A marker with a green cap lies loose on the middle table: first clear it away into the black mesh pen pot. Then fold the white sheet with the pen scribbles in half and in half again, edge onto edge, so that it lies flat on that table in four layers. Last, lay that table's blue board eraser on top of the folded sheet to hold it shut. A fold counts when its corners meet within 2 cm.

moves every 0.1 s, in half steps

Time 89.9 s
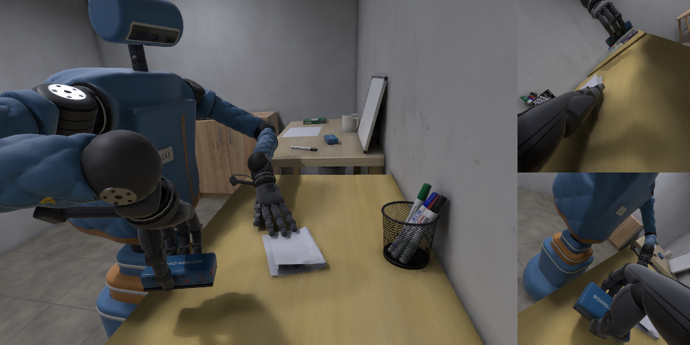C518 R460563344500600500502500600046t516515624i526577625m506577625r485577621e389507311 L499595415506595470480531593028t558397574i533358597m506347601r478356597e501547529

R546500533500538500500
R546500531500536498500
R544498533500536498500 Lm500505506
R544496533500536500500
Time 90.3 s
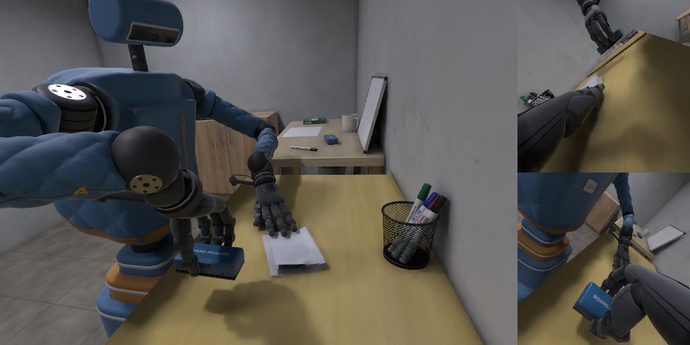C518 R470563350500600500527500596046t516515624i526577625m506577625r485577621e393509311 L499595415506595470480531593028t558397574i533358597m506347601r478356597e501547529

R542496532500536500500
R542498534500538498500
R544498532500538498500
R546498533500536498500
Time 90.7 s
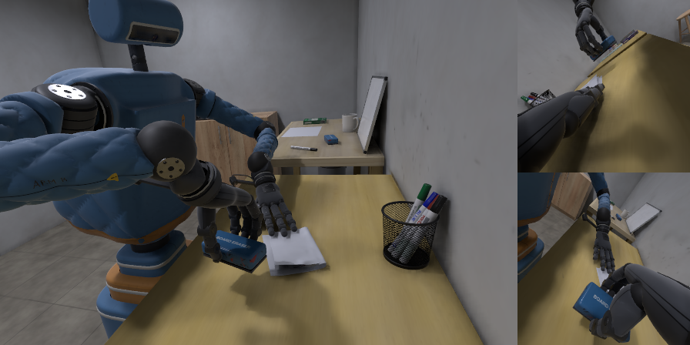C518 R481564358500600500556500583046t516515624i526577625m506577625r485577621e397512311 L499595415506595469480531593028t558397574i533358597m506347602r478356597e501547529

R546498533500536498500
R544498533500536500500e536510500 Lm500505505
R542498532500538500500
R542496534500538498500
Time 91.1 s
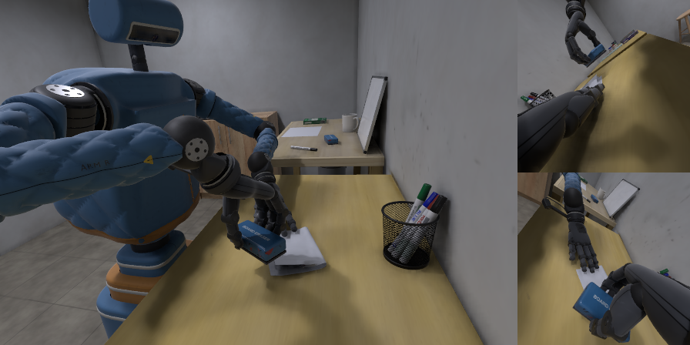C518 R491564365500600500577501564046t516515624i526577625m506577625r485577621e405515311 L499595415506595469480531593028t558397574i533358597m506347601r478356597e501547529

R542498536500536498500
R544498535500536500500
R544496533500538500500t502514498m500496499
R544496533500538498500
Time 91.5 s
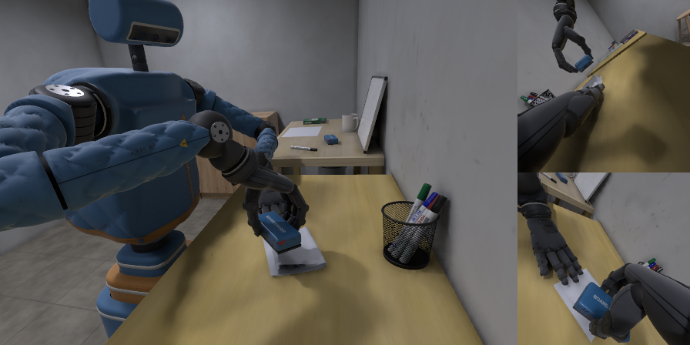C518 R501564372500600500592500539046t517515624i526577625m506577625r485577621e417519313 L499595415506595470480531593028t558397574i533358597m506347601r478356597e501547529

R544500533500536498500
R539512530500534500500
R533524525500530500500
R518538516500516500500
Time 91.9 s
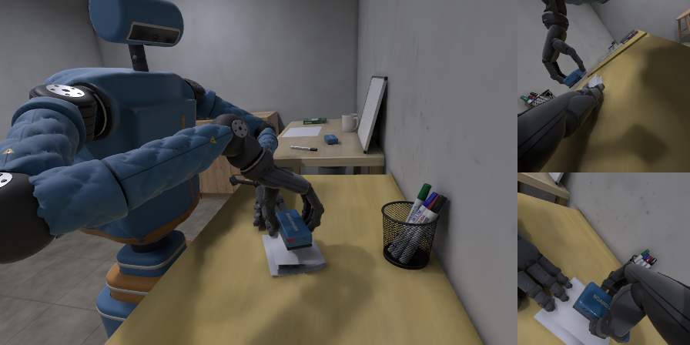C518 R510568378500600500599500516046t517515624i526578625m506577625r485577621e429525318 L499595415506595470480531593028t558397574i533358597m506347601r478356597e501547529

R505546506
R498538502500500498500
R498526502
R498520500
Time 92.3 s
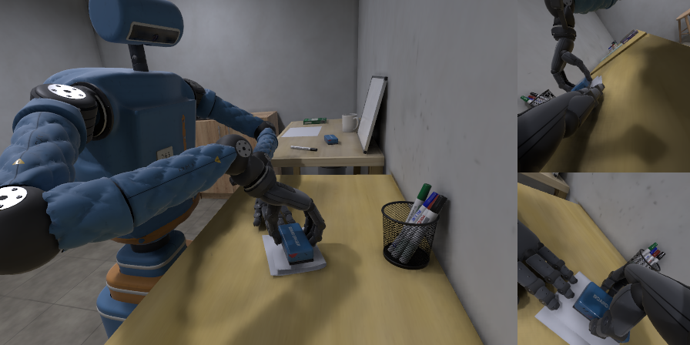C518 R510576378500600500599500516046t517515624i526578625m506577625r485577621e429529320 L499595415506595470480531593028t558397574i533358597m506347601r478356597e501547529

R498518500
R498510500
R498502500
hold
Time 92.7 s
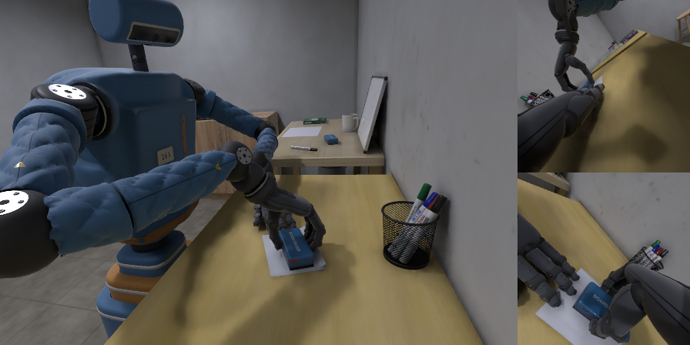C518 R510579378500600500599500516046t517515624i526578625m506577625r485577621e429531320 L499595415506595470480531593028t558397574i533358597m506347601r478356597e501547529

hold
Rt500510499i500494500m500497500 L498494502
Rt500504500i500498500m500499500r500499500 L498484502
Rt500499500i500501500m500501500r500501500 L498478502
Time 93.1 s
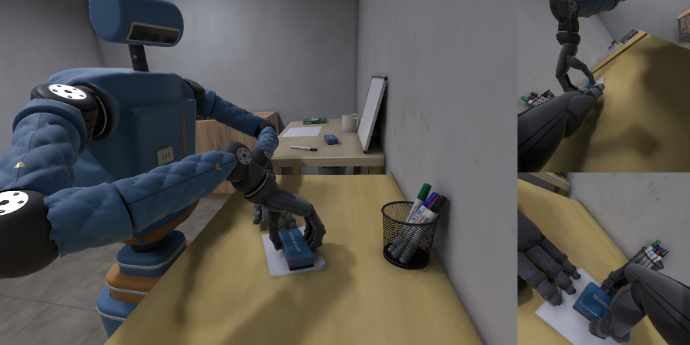C518 R510579378500600500599500516048t517514624i526578625m506578625r485577621e429531320 L499594415506595471480530593026t558397574i533358597m506351605r478356597e502546529

R498492502t500499500m500501500r500502500 L498470502m500501502
R498470502t500499500i500502500m500502500r500502500e508482497 L498458504m500497497
R500446502t500498500i500502500m500503500r500503500 L493444509m500496496
R498434496t500495500i501505500m500506500r499507500 L478438535m500497496
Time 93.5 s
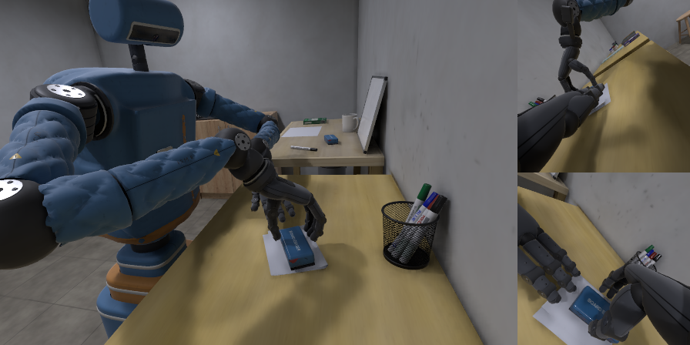C518 R510571378500600500599500516053t517512624i527581625m506581625r484580621e430527319 L497584417506595471480530593028t558397574i533358597m506348602r478356597e504542530

R495432488t500490500i501510500m500510500r499511500 L466436558
R487428473i501509500m500509500r499510500 L461436571
R481424456 L463442566m500501500
R476422448 L476466541m500501500e498472534
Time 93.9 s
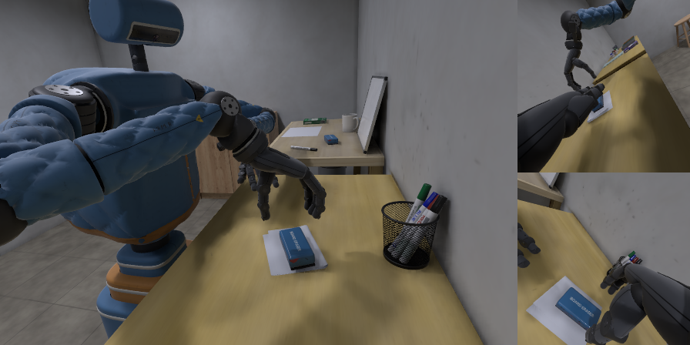C518 R507555370500600500599500516071t517503624i528590625m506591625r483591621e425520316 L490571431506595471480530593026t558397574i533358597m506352607r478356597e503536543

R475426450 L491490513m500496495
R485456469
R495486490
R498496502
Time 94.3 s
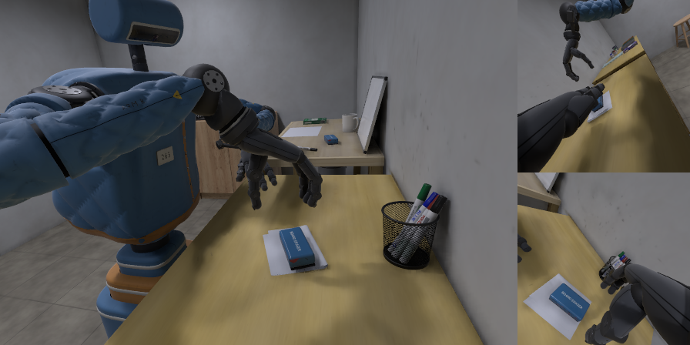C518 R505548365500600500599500516072t517502624i528590625m506591625r483591621e420515313 L490571432506596471480529593027t558397574i533358597m506350605r478356597e503534544

R498496502 Lm500497496
L498496502m500501500
hold
Lm500496495
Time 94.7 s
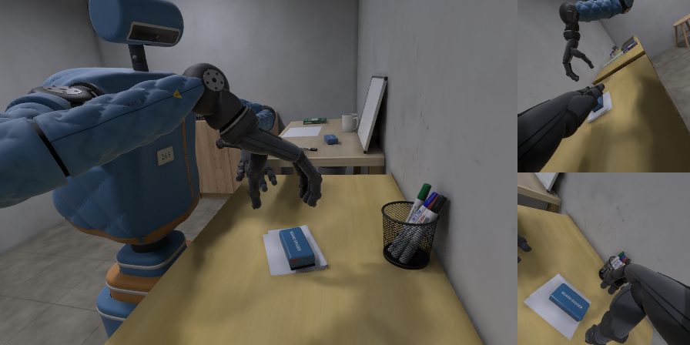C518 R505547365500600500599500516072t517502624i528590625m506591625r483591621e420515313 L490571432506596471480529593025t558397574i533358597m506353609r478356597e503534544

hold
hold
hold
Lm500501500
Lm500497496
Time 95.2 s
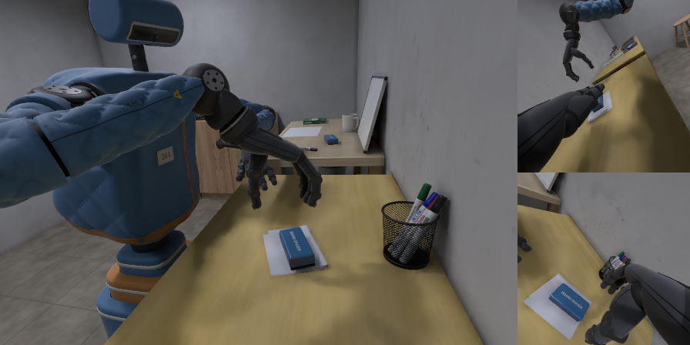C518 R505547365500600500599500516072t517502624i528590625m506591625r483591621e420515313 L490571432506596471480529593027t558397574i533358597m506350606r478356597e503534544

hold
hold
hold
hold
Lm500501500
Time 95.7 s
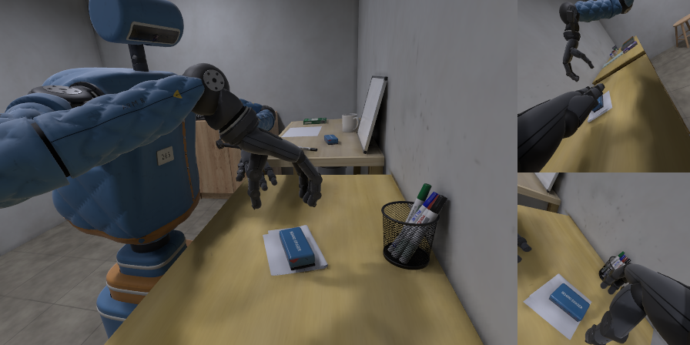C518 R505547365500600500599500516072t517502624i528590625m506591625r483591621e420515313 L490571432506596471480529593026t558397574i533358597m506350606r478356597e503534544

Lm500497496
done
